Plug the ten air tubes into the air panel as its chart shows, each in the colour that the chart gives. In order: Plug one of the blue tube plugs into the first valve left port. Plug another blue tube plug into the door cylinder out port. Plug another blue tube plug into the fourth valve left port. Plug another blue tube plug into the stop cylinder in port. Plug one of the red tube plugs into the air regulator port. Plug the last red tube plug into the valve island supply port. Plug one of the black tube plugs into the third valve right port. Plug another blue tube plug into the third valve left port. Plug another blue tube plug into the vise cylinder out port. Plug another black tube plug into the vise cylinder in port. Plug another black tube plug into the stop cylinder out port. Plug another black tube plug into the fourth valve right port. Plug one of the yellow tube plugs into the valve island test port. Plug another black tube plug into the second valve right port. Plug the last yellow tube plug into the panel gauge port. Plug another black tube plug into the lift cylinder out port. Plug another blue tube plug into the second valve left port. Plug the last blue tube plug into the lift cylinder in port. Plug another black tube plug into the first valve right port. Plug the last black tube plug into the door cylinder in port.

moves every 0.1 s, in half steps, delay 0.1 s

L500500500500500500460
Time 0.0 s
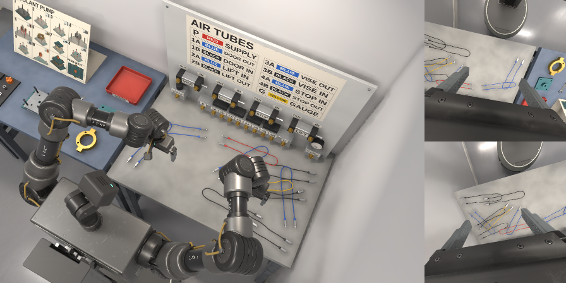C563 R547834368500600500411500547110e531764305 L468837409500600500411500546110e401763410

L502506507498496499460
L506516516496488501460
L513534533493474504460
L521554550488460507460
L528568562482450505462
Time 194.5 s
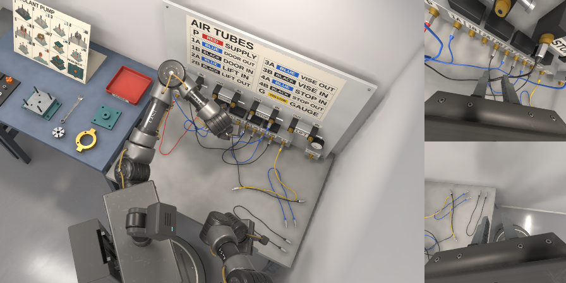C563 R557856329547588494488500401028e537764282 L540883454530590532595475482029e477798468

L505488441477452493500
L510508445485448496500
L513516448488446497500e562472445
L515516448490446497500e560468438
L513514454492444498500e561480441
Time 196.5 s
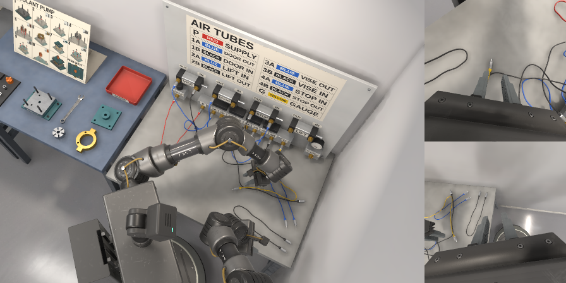C563 R557856329547588494488500401028e537764282 L556907407450587495480494598029e533818416

L502524499488492505500
hold
L500500500500500500500
hold
hold
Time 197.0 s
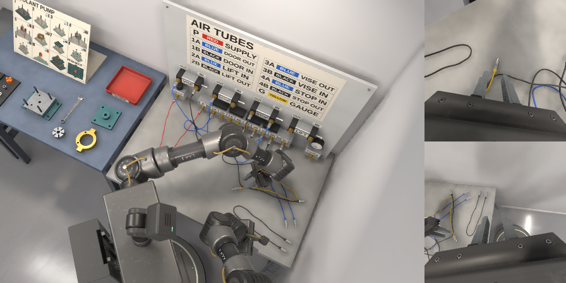C563 R557856329547588494488500401028e537764282 L556912407448584486475500597029e534823416

L486506498500502500500
L473510494500504500500
L459516490500506500500
L457522490500506500500
L469530493
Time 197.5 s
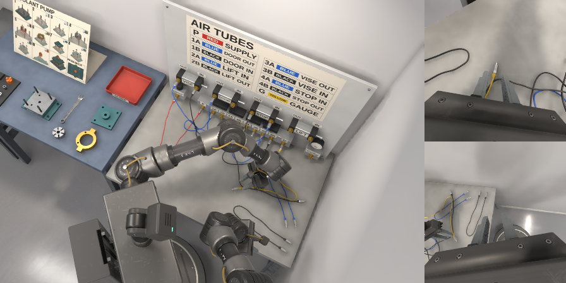C563 R557856329547588494488500401028e537764282 L550914406447584488478500597029e531823424

L487534496
L496530499
L498524499
hold
L500504500500500500472
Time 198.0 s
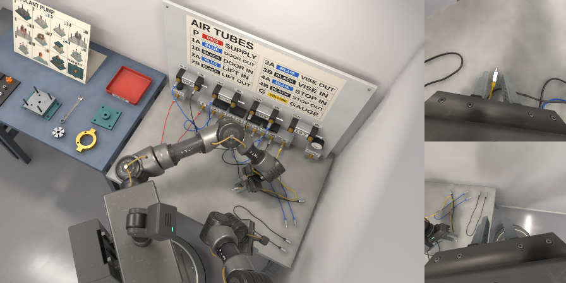C563 R557856329547588494488500401028e537764282 L547922405447584488479500598029e531828426

L500500500
hold
hold
hold
hold
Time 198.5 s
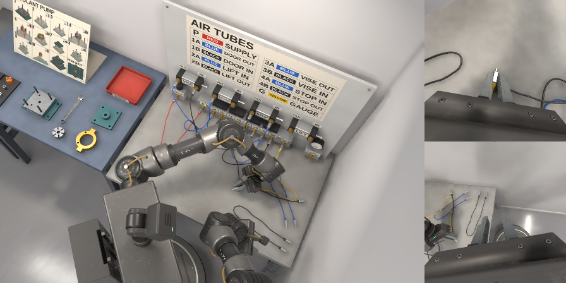C563 R557856329547588494488500401028e537764282 L547922405447584488479500598013e532828426

L500498500
L500490500501504498500
L502478501501508498500
L506454502502520494500
L512434501500532492500
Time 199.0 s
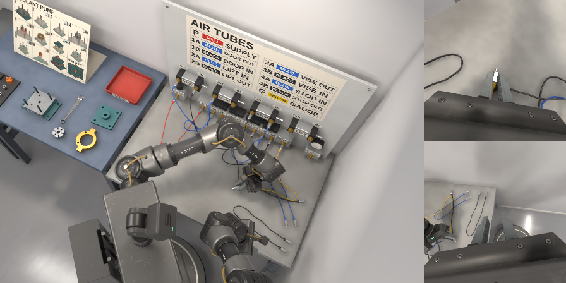C563 R557856329547588494488500401028e537764282 L548917405448585492485500599013e531823424

L518416503500546487500e490412457
L519410506500552485500e482404453
L527404508503556484500
L533400508503558484500
L540396507503558482500
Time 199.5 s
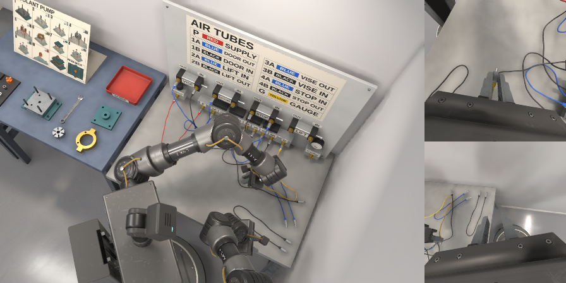C563 R557856329547588494488500401028e537764282 L553896407459591512527499596013e528804415

L544396505503558482500
L551404504503558482500
L556420508503558484500
L568456511504558487500e490480478
L581492515508556488500e510512493
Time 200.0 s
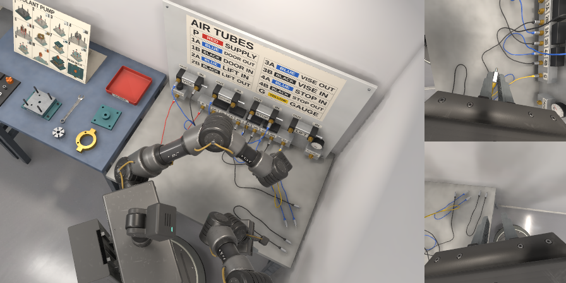C563 R557856329547588494488500401028e537764282 L568872409488594530574488566013e518785403

L591520516510556486500e525534501
L597534516513558485500e529544507
L599540519511558484500e532552520
L599542519511556484500e532558532
L597550524512554487500e533570537
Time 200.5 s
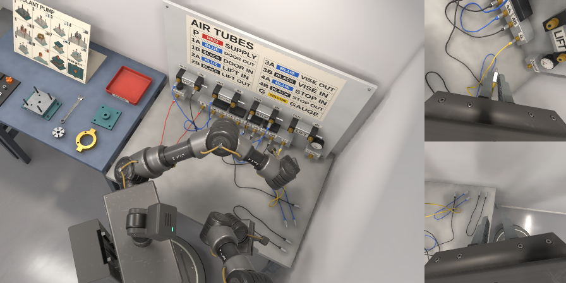C563 R557856329547588494488500401028e537764282 L593879413517591538595474520013e526796405

L595560530514552489500e534578535
L592568535517550491500e531586536
L587570536520548489500e526590539
L579570536518544489500e519590541
L572568540515540490500e513588541
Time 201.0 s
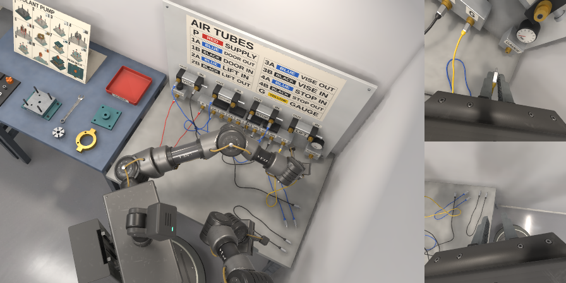C563 R557856329547588494488500401028e537764282 L617895421541583539591468473013e533818413

L557562540511528491500e508582536
L541552539506516493500e505566524
L525536530e502546513
L511522520
L503512511
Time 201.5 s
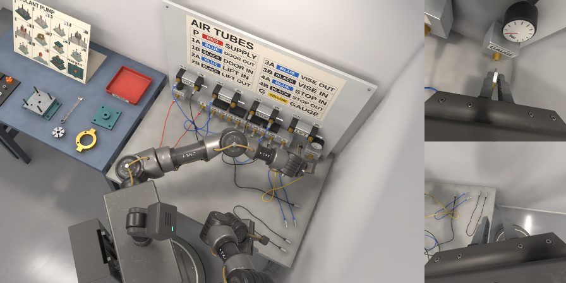C563 R557856329547588494488500401028e537763282 L626906430550579537585466459013e535833418

hold
hold
hold
L501500504
L502500509
L504500516
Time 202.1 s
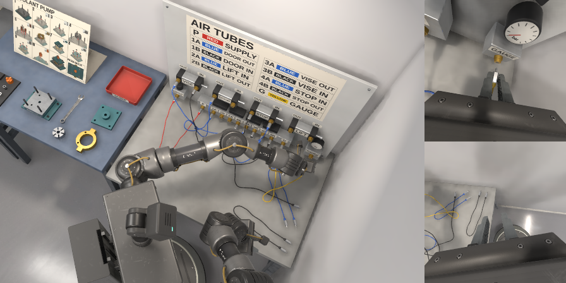C563 R557856329547588494488500401028e537763282 L627907431550579537585466459013e535833418

L505500518
L508500521
L509500519
L509500519e499516502
Re498502499 L509500519e501516504
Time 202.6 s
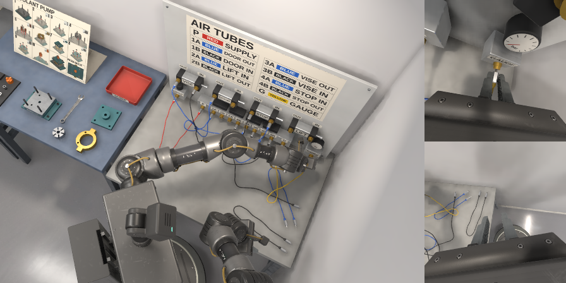C563 R557856329547588494488500401028e537763282 L628907434549579536585466459013e535836418

L509502519
hold
L501500504
L499500498
L499500498501500498500
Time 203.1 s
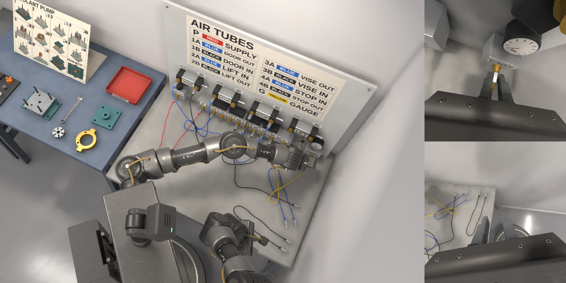C563 R557856329547588494488500401028e537764282 L628907435549579536585466459013e535836419

hold
hold
hold
L499500498500500500516
hold
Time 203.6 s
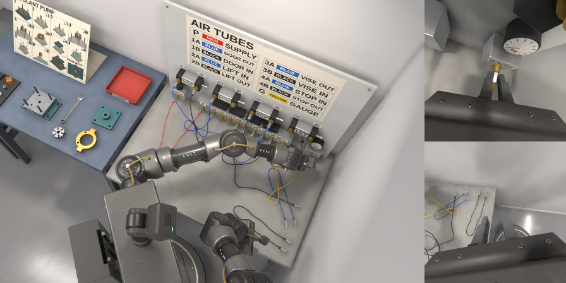C563 R557856329547588494488500401028e537764282 L628907435550579536584465459013e535836419

hold
hold
hold
hold
L498498499
L493492496
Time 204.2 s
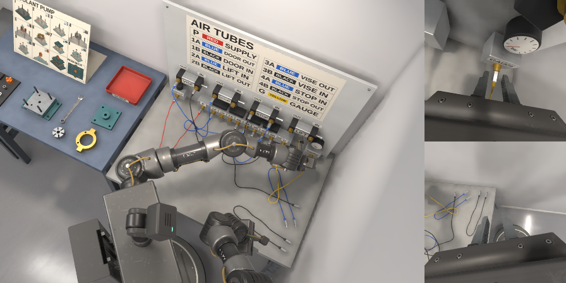C563 R557856329547588494488500401028e537764282 L628907435550579536584465459029e535836419

L487484488
L476472476501504502500
L467466463501512504500
L465468454500526506500
L467478449501540511500
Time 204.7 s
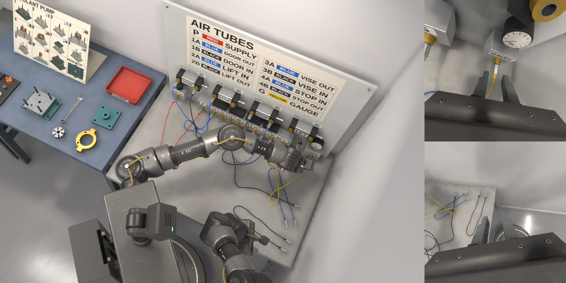C563 R557856329547588494488500401028e537764282 L623901429551579533582467453029e531828426

L471486443502552513500
L472492440504560514500
L475496436506562514500
L475496436507560512500
L475496436507560512500e491474504
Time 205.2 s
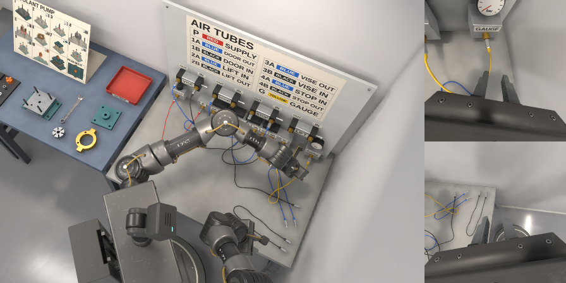C563 R557856329547588494488500401028e537764282 L615898413552584511553478418029e527821433

L476496439509560511500
L476496439512560510500
L476498441512560510500
L477506443512560508500
L478518446513560506500
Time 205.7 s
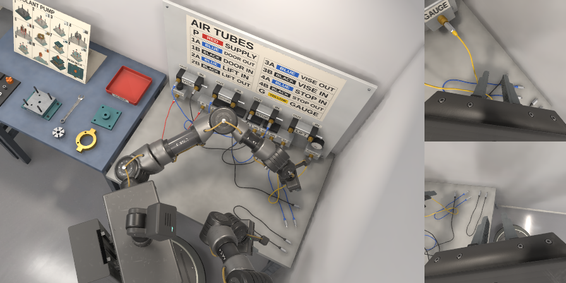C563 R557856329547588494488500401028e537764282 L609898398545589493504490401029e526815431

L486542456512556503500
L490562470512550503500
L494562484508538502500
L497550495506524502500
L500528500502512499500
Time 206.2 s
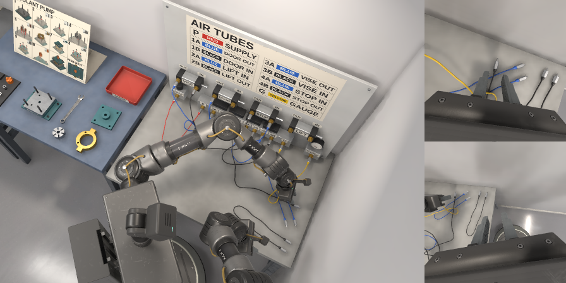C563 R557856329547588494488500401028e537764282 L606909389538591484464499407029e529820428

hold
hold
hold
hold
hold
L512510495500498500500
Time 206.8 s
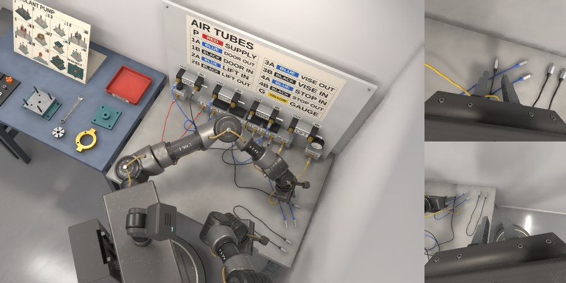C563 R557856329547588494488500401028e537764282 L606912389537591483459500409029e529822428

L524520490
L534536485500498500500
L535542487500496500500
L521536492
L507524498
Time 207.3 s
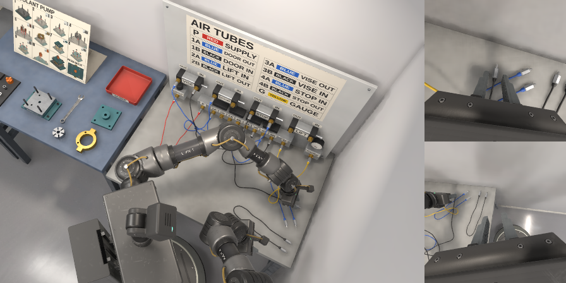C563 R557856329547588494488500401028e537764282 L613920386537591484461500408029e534831420

L499512502
L499504502500500500472
L500500500
hold
hold
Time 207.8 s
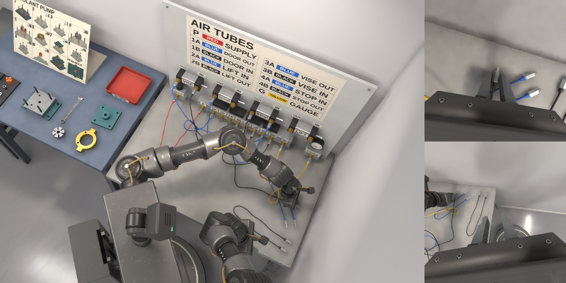C563 R557856329547588494488500401028e537764282 L613922387537591484461500408013e534832420

L498498499
L497490497
L493478490500498500500
L484460477500494500500
L471442464500488500500
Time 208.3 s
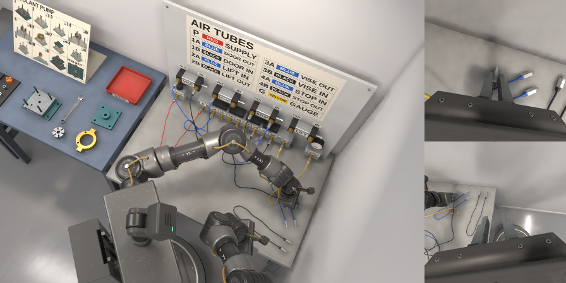C563 R557856329547588494488500401028e537764282 L612919385538591484462500408013e533828421

L458424459500478500500
L448416464500466500500
L444410479501456502500
L444408498501448502500
L451408519499444502500
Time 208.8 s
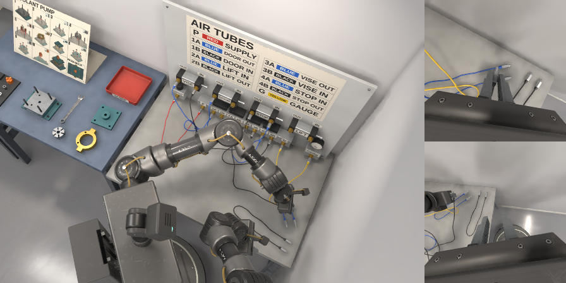C563 R557856329547588494488500401028e537764282 L600899377541591495489500401013e529811420

L459414542500442500500
L470422568499444502500
L479428587501448502500e469450514
L483432599501448502500e463444512
L484436604500448500500e464446508
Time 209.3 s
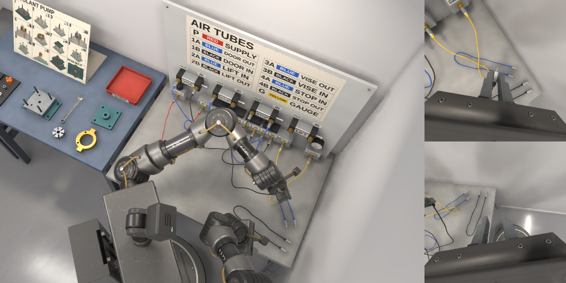C563 R557856329547588494488500401028e537764282 L591878393538591515537500407013e521797423

L486442604500448500500e468458509
L490452605500450500500e475466501
L503472611502448501500e490486497
L515492613502450501500e509510496
L522510611500454500500
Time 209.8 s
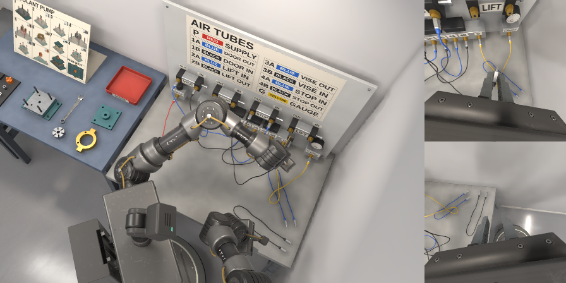C563 R557856329547588494488500401028e537764282 L590866421527591530575500434013e517791424

L524522603500460500500
L523530584502472501500
L521532563502484501500
L516526538
L511518520
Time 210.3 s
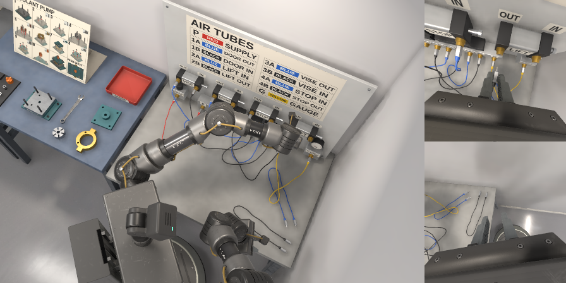C563 R557856329547588494488500401028e537764282 L596872443517592536590500456013e523801424

L506508508
hold
hold
hold
hold
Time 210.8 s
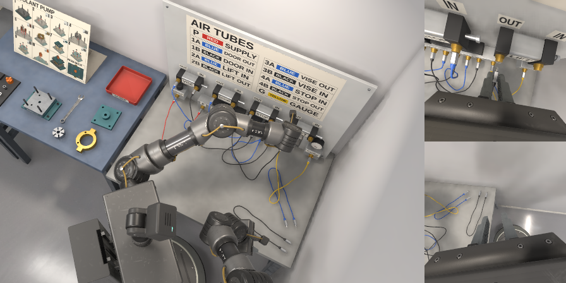C563 R557856329547588494488500401028e537764282 L597874445518591536590500456013e524802424

hold
L503500505
L506500508
L507500512
L508498515
L509498519
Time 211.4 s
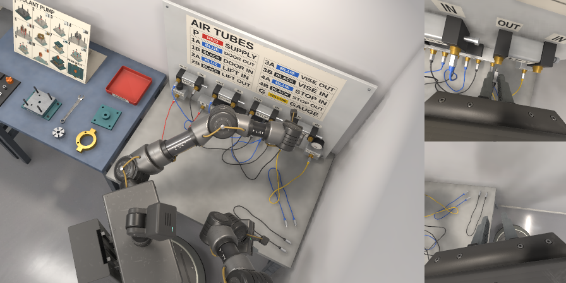C563 R557856329547588494488500401028e537764282 L598874447518592536590500456013e525804423

L509500519
L509500519
L509500519
L509500517
hold
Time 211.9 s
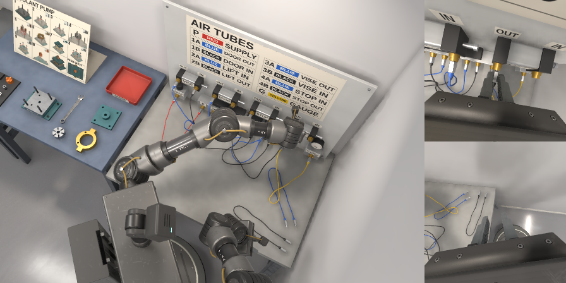C563 R557856329547588494488500401028e537764282 L599874449517592535590500456013e526806422

L503500505
L501500498
L499500496
hold
hold
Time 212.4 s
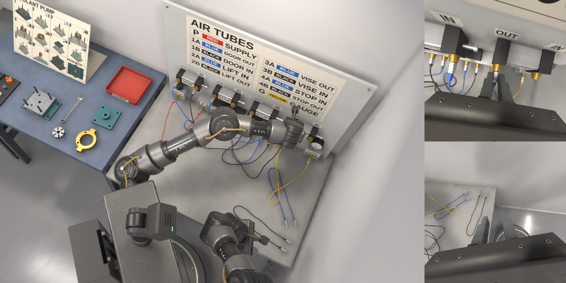C563 R557856330547588494488500401028e537764282 L599874449518591536590500456013e525804423

hold
L499500498500500500516
hold
hold
hold
hold
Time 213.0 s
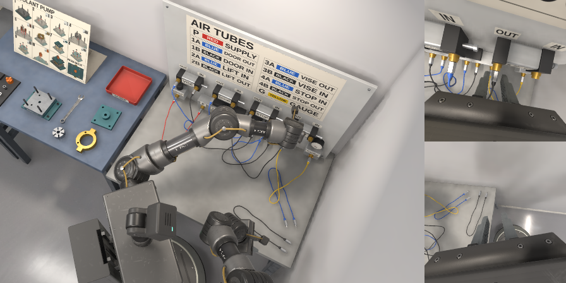C563 R557856329547588494488500401028e537764282 L599874449518591536590500456029e525804423

hold
L499494498
L496486491
L492476479500502500500
L487468467500506500500
L488474457501518498500
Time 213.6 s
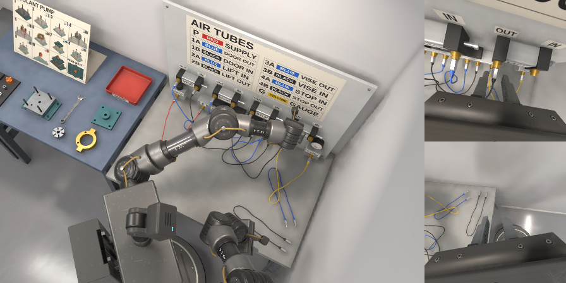C563 R557856329547588494488500401028e537764282 L598872447518591536589500455029e524802422

L487492450502536499500
L489512445502550499500
L491524439502556499500e463478539
L491530437501558498500
L489530436501562496500
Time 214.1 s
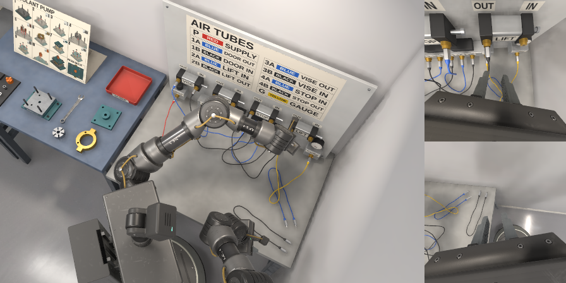C563 R557856329547588494488500401028e537764282 L595872432532590529566500425029e515794431

L488530440501562496500
L490528441501560496500
L495530440501560498500
L501536440499562498500
L507540442499562496500e500524523
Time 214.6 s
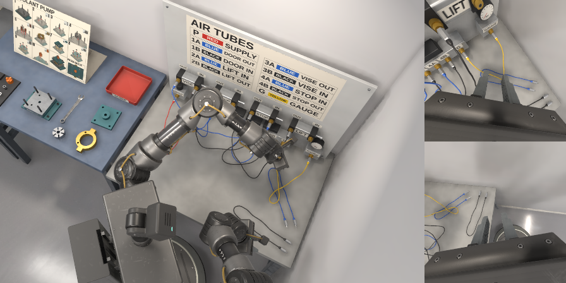C563 R557856329547588494488500401028e537764282 L593880416545589508516501401029e511797440

L512542445499562496500
L515544450499560496500
L517546451497560497500
L515546448497562497500
L511546447497562497500e522556509
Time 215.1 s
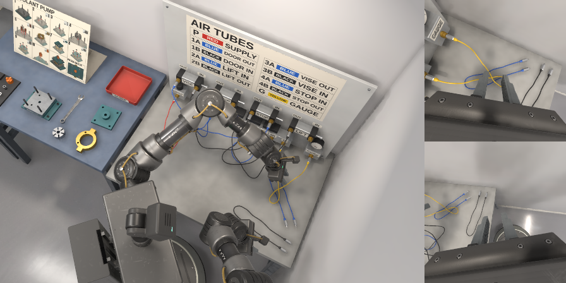C563 R557856329547588494488500401028e537764282 L596891401545587481462500408029e515806443

L508544446497560497500e525554501
L503544447497560497500
L501544448497560495500
L501546448497560497500
L503546449497560497500e537552465
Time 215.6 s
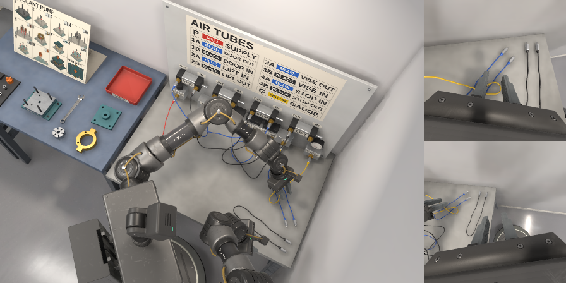C563 R557856329547588494488500401028e537764282 L597903387531585458419500442029e523819439

L502542451496558499500e538550457
L502536457496548499500
L501524469498534499500
L499512481498520499500
hold
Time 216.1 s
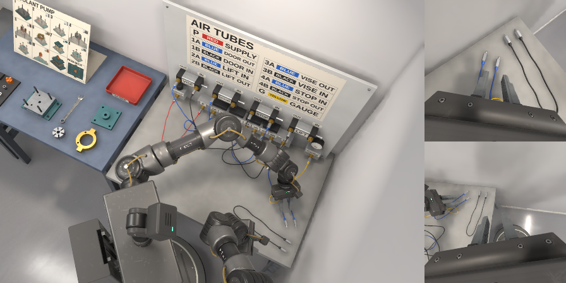C563 R557856329547588494488500401028e537764282 L598912377511584447402500480029e530828429

hold
hold
hold
L504510485
L507520469500498500500
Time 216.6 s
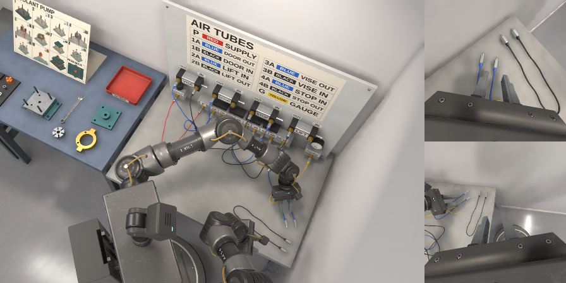C563 R557856329547588494488500401028e537764282 L598912376510584446402500482029e531828428

L509534457500496500500
L509540455500496500500
L507536471
L503526488501498498500
hold
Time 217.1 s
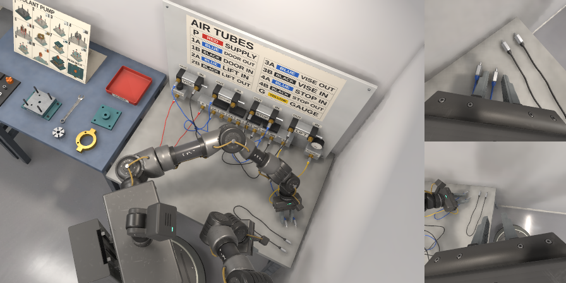C563 R557856329547588494488500401028e537764282 L600921367511584446402500480029e534835423

L498504499500500500472
hold
hold
L500500500
hold
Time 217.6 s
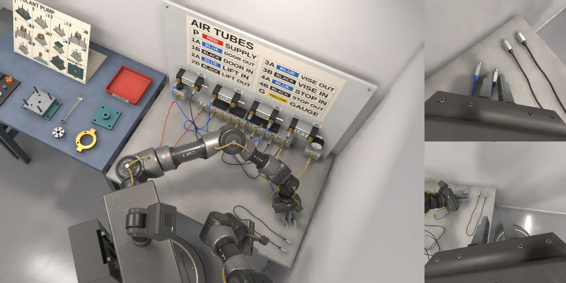C563 R557856329547588494488500401028e537764282 L600922367511584447402500479013e534836422

hold
hold
L496490499500498500500
L487478500500494500500
L466458503500484500500
L443440508500476500500
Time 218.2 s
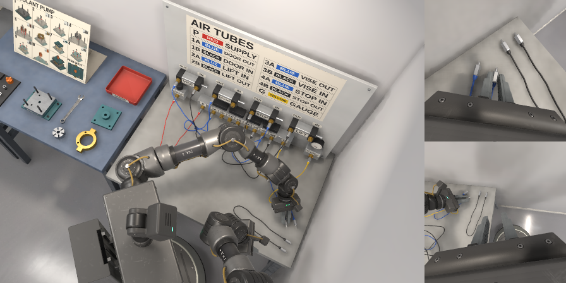C563 R557856329547588494488500401028e537764282 L597918367514584447403500474013e532831427

L418428516500470500500
L401426525500468500500
L395426530499466502500
L399426533499466502500
L401422538501466502500e421428556
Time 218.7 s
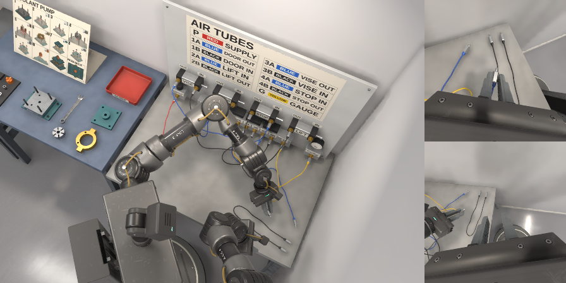C563 R557856329547588494488500401028e537764282 L573898374530584454416501446013e514814449

L404422543503466503500e419422543
L411416547503462505500e414416531
L418410551504460507500
L425406555507458510500
L429402558507454510500
